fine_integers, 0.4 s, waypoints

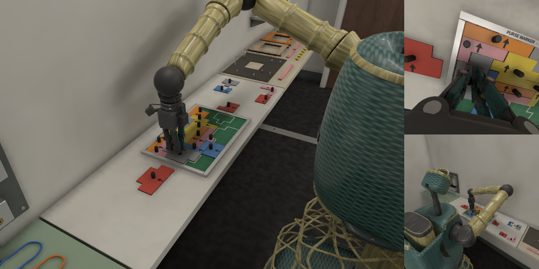R 627 99 43, -2 -4 -100, -11 -99 4, 12. Camera 242 836 657, 30 -76 -57, -93 -37 1
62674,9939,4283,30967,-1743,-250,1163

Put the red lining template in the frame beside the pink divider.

62689,9960,4125,30969,-1740,-264,2663
